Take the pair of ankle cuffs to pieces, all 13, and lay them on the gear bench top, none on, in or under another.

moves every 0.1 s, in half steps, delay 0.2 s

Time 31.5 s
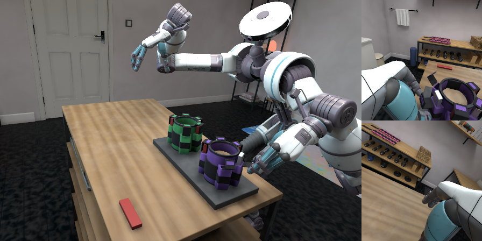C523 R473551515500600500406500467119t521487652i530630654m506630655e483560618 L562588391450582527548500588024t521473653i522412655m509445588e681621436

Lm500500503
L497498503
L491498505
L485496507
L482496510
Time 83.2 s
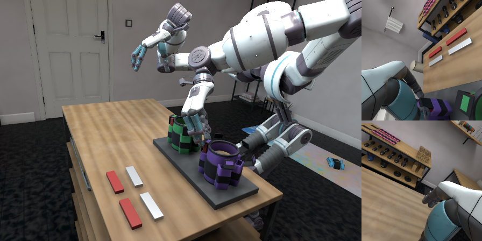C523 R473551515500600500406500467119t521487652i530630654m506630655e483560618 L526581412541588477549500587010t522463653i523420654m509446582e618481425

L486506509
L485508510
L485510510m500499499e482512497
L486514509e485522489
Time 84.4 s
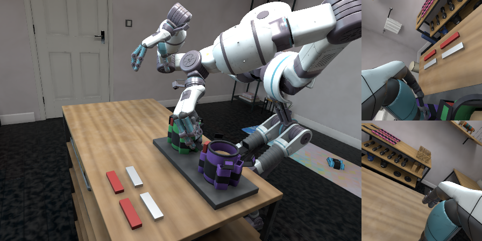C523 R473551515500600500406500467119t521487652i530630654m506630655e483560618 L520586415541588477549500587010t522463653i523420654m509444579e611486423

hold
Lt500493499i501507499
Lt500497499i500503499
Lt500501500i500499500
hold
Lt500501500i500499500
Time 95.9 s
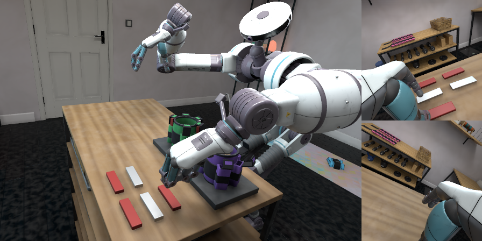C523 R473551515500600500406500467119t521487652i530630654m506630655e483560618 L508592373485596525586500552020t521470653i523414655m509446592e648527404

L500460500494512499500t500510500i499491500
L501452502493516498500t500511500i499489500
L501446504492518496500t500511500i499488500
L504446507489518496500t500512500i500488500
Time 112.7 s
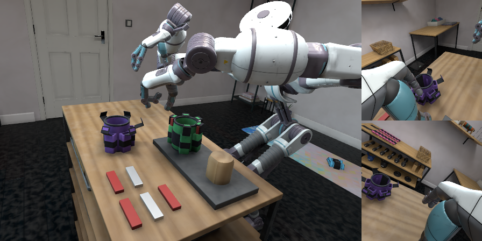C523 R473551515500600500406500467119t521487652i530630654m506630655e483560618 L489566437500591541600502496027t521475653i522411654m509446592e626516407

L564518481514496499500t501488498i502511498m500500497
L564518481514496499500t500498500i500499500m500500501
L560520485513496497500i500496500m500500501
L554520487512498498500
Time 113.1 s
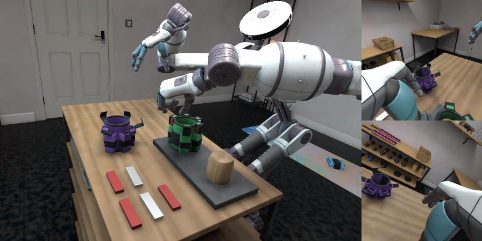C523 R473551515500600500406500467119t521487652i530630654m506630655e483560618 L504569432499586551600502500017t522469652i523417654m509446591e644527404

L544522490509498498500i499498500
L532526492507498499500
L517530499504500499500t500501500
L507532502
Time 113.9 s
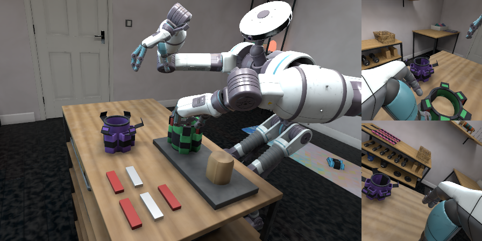C523 R472551515500600500406500467119t521487652i530630654m506630655e483560618 L514580431499582557600500502025t521473653i522411654m509446593e654536404

L500508500
hold
L500500500
hold
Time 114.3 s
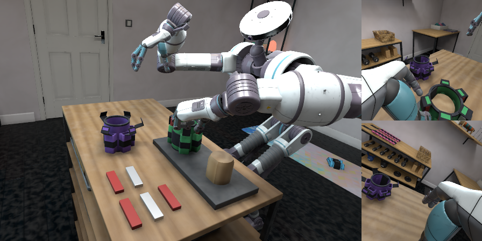C523 R473551515500600500406500467119t521487652i530630654m506630655e483560618 L514582431499582557600500502025t521473653i522411654m509446593e654536404

Lt500498500
Lt500495500i500504500
Lt500495500
Lt500495500
Lt500496500i501504500
Lt500496500
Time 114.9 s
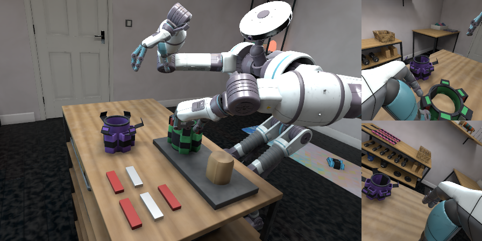C523 R473551515500600500406500467119t521487652i530630654m506630655e483560618 L514582431499582557600500502018t522468653i522414654m509446593e654536404

Lt500496500i501504500
Lt500496500i500504500
Lt500496500i500501500
Lt499500500
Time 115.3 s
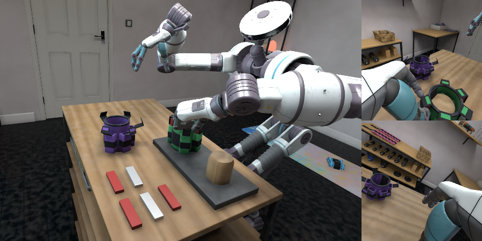C523 R473551515500600500406500467119t521487652i530630654m506630655e483560618 L514582431499582557600500502013t522464653i523417655m509446593e654536404

Lt500497499i500503499m500500499
Lt500494498i500507498m500500496
Lt501491498i501509498
Lm500500496
Lm500500496
Lm500500496
Lm500500496
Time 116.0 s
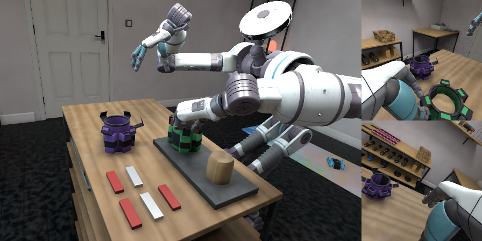C523 R473551515500600500406500467119t521487652i530630654m506630655e483560618 L514582431499582557600500502010t522462653i523418654m509445588e654536404

Lm500500496
L500500497
L501500494m500500496
L500502490
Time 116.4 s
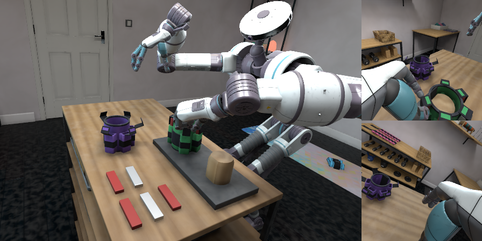C523 R473551515500600500406500467119t521487652i530630654m506630655e483560618 L514582431499582557600500502010t522462653i523418654m509445583e654536404

L500502484
L500506482m500499498
L500510482
L502514483
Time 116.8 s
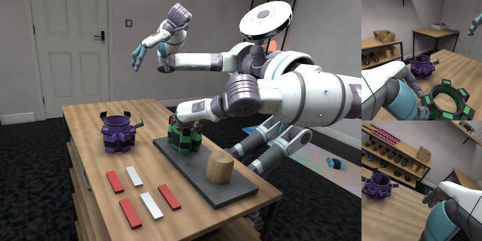C523 R473551515500600500406500467119t521487652i530630654m506630655e483560618 L514582429499582557600501502010t522462653i523418654m509445580e654536404

L502516483
L501516486
L500516490
L499512496
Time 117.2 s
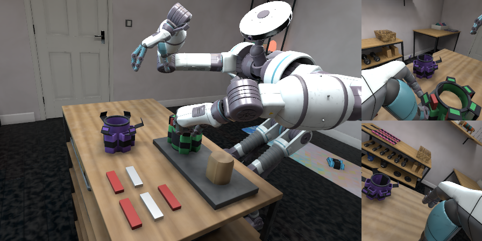C523 R473551515500600500406500467119t521487652i530630654m506630655e483560618 L514585425498582557600501502010t522462653i523418654m509444579e654537404

L499510498
hold
hold
hold
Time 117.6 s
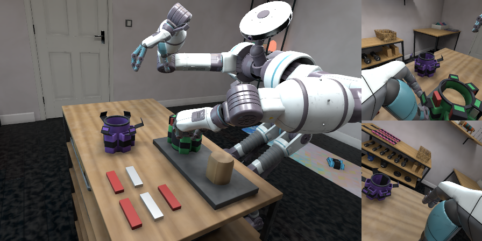C523 R473551515500600500406500467119t521487652i530630654m506630655e483560618 L514587424498582557600501502010t522462653i523419654m509444579e653537404

Lt500496499i500504499
Lt500499500i500499500
Lt500501500
Li500499500
Lt500501500i500499500
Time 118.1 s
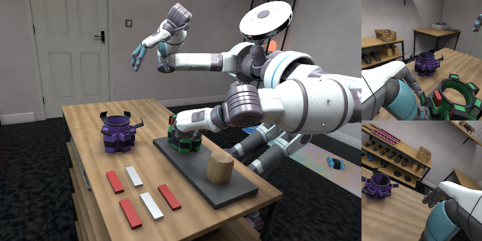C523 R473551515500600500406500467119t521487652i530630654m506630655e483560618 L514587424499582557600500502012t521463653i523418654m509444579e653537404

Li500499500
Lt501505500i500495500m500500501
Lt500509500i499495500m500501506
Lm500502509
Lt500504500m500502509
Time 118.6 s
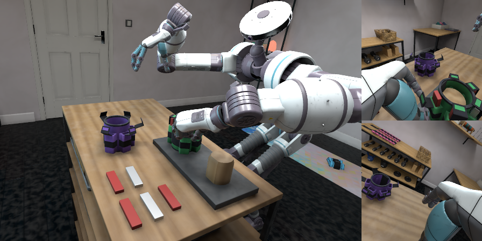C523 R473551515500600500406500467119t521487652i530630654m506630655e483560618 L514587424499582557600500502017t522466653i523414654m509444579e653537404

Li500501500m500500507
Li500501500m500500503
Lm500500503
Lm500500503
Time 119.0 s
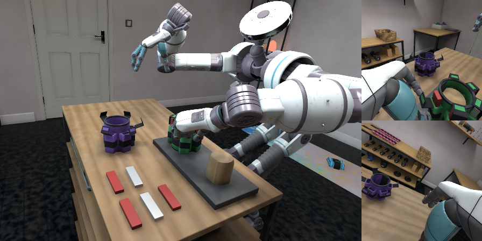C523 R473551515500600500406500467119t521487652i530630654m506630655e483560618 L514587424499582557600500502023t521472653i522412654m509446590e653537404

L501500504
L500498510
L501496517
L499496524
L500496528
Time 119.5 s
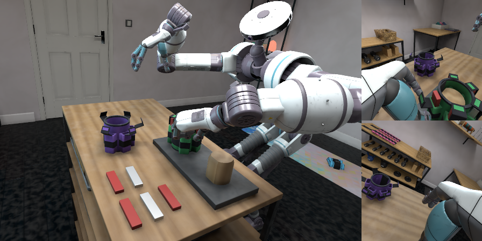C523 R473551515500600500406500467119t521487652i530630654m506630655e483560618 L514587425499582557600500502023t521472653i522412654m509446593e654537404

L498496530
L500496528
L499496521
L501496514
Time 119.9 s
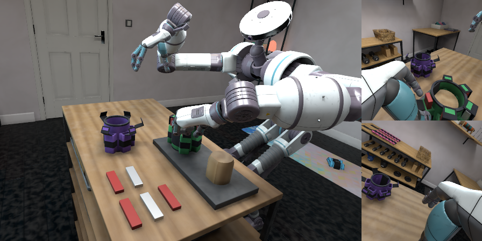C523 R473551515500600500406500467119t521487652i530630654m506630655e483560618 L514586431499582557600500502023t521472653i522412654m509446593e654537404

L499498506m499499500
hold
hold
hold
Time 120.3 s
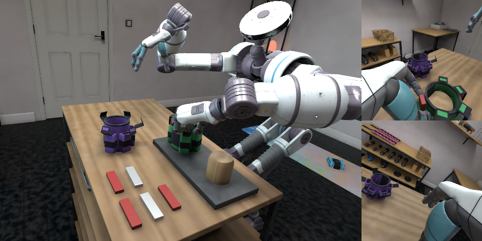C523 R473551515500600500406500467119t521487652i530630654m506630655e483560618 L514586434499582557600500502023t521472653i522412654m508446593e654537404

L499500498t500496500i500502500
L497500497t500494500i500504500
hold
Lt500495500i501504500
Lt500496500i501504500
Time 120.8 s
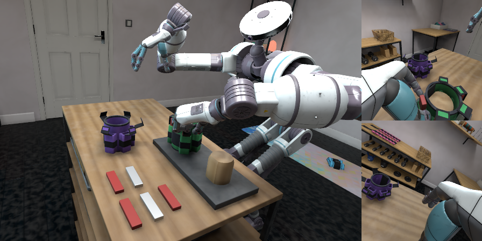C523 R473551515500600500406500467119t521487652i530630654m506630655e483560618 L514586433499582557600500502018t522468653i522415655m508445593e654536404

Lt500496500
Lt500496500i500504500
Lt500495500i500504500
Lt500499500i499500500
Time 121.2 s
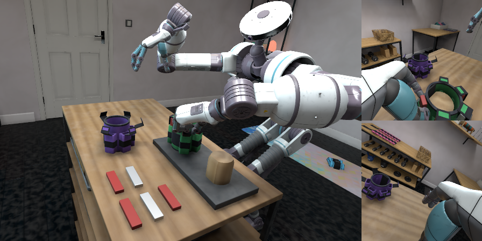C523 R473551515500600500406500467119t521487652i530630654m506630655e483560618 L514586433499582557600500502011t522463654i524419655m508445593e654536404

Lt500491497i501507498m501500498
Lt501483494i502516495m501501496
Lt502477492i504522493
Lm500500496
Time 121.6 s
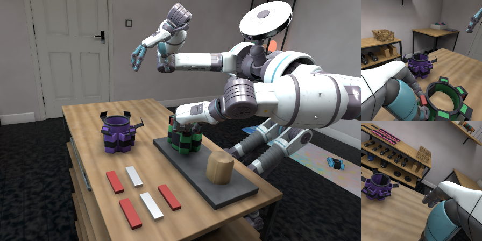C523 R473551515500600500406500467119t521487652i530630654m506630655e483560618 L514586433499582557600500502008t521461653i523420654m509445591e654536404

L500500500i503522493m500500496
Lm500500496
Lm500500496
Lm500500496
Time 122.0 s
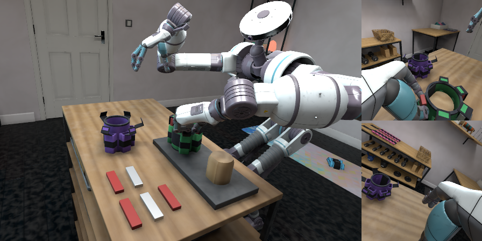C523 R473551515500600500406500467119t521487652i530630654m506630655e483560618 L514586433499582557600500502007t521461653i523421654m509446586e654536404

L500496500
L499490498m500500496
L499476498
L500462500
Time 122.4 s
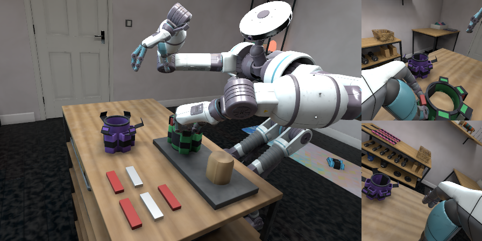C523 R473551515500600500406500467119t521487652i530630654m506630655e483560618 L514585433499582557600500502007t521461653i523421654m509446582e654536404

L500446500500500500500m500498498
L500436497
L499430498e498492501
L501428502
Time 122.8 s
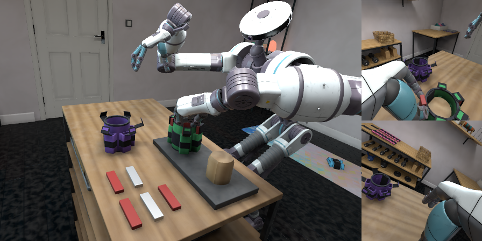C523 R473551515500600500406500467119t521487652i530630654m506630655e483560618 L514575433499582557600500502008t521461653i523421654m509444579e654534404

L501430502
L499432498497498500500
L494446492492494496500
L486462486485490494500
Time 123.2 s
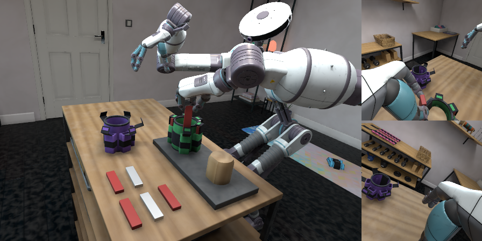C523 R473551514500600500406500467119t521487652i530630654m506630655e483560618 L514561433498582557600500503008t521461653i523421654m509444578e653532404

L475480479476486493500
L471490474472482492500
L471494474470480491500
L473496473467480491500
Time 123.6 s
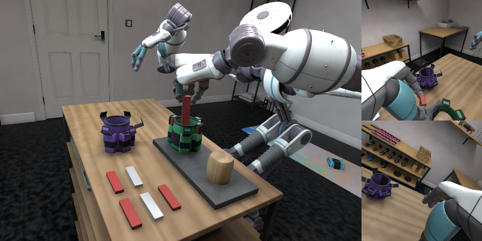C523 R473551515500600500406500467119t521487652i530630654m506630655e483560618 L509556428498590544599496512008t521461653i523421654m509444578e650524405

L470498473467480491500
L469500471467480491500e464454509
L467502470467480491500
L469510469470480491500
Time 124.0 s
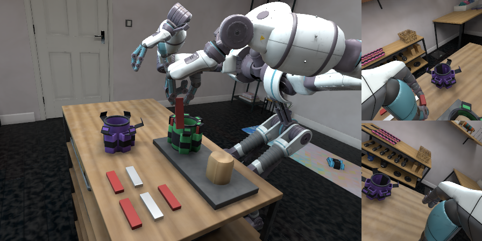C523 R473551515500600500406500467119t521487652i530630654m506630655e483560618 L503556421499597523596495528008t521461653i523421654m509444578e643514407

L472528472472482492500
L473548473474486493500
L473566473478488495500
L474578472481488495500
